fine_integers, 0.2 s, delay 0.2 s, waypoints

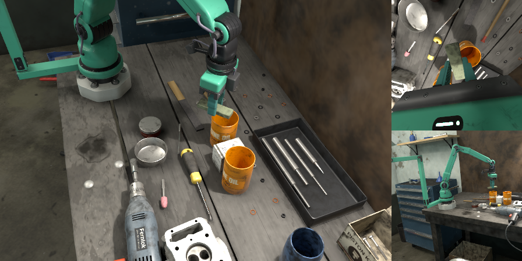R 361 243 160, -2 -2 -100, -70 72 0, 27. Camera 973 -30 771, -65 24 -72, 31 95 3
36150,24296,16038,11725,-28854,88,2733

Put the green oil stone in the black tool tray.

38686,30561,16109,13119,-28285,56,0
